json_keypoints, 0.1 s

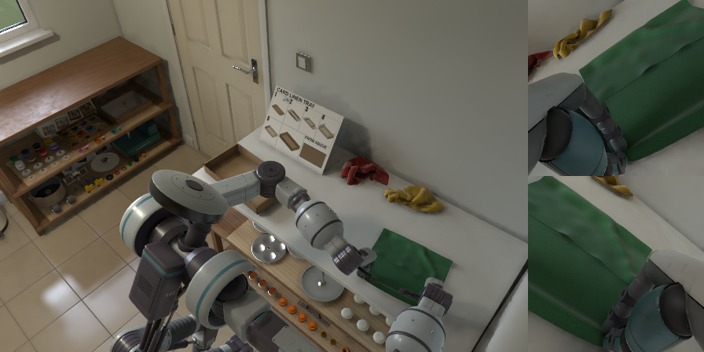R 651 -613 821, 0 0 -100, 98 21 0, 0, tips 21 47 154, 30 63 155, 6 61 154. L 600 -375 820, 0 -1 -100, -99 -16 0, 0, tips 22 -51 150, 30 -70 153, 6 -69 152. Base. Camera -260 -816 2293, 47 53 -71, 71 -70 -6
{"right": {"points": [651.0, -613.3, 941.0, 641.0, -615.2, 821.1, 660.6, -611.0, 821.0], "thumb": [20.7, 46.6, 154.1], "index": [29.5, 63.0, 154.8], "middle": [5.8, 60.9, 154.4]}, "left": {"points": [599.5, -374.8, 939.8, 590.0, -377.0, 819.8, 609.7, -373.9, 819.8], "thumb": [22.5, -51.2, 150.1], "index": [29.6, -70.1, 153.0], "middle": [6.0, -69.3, 152.4]}, "base": [0.0, 0.0, 0.000]}

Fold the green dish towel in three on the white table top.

{"right": {"points": [651.5, -614.2, 936.9, 641.6, -616.1, 816.9, 661.2, -611.9, 816.9], "thumb": [21.7, 53.8, 152.9], "index": [29.4, 60.2, 153.9], "middle": [5.9, 60.8, 154.2]}, "left": {"points": [600.8, -374.9, 936.9, 591.1, -376.9, 816.9, 610.8, -373.7, 816.9], "thumb": [23.3, -57.6, 147.9], "index": [29.4, -64.8, 151.2], "middle": [6.0, -68.9, 152.2]}}
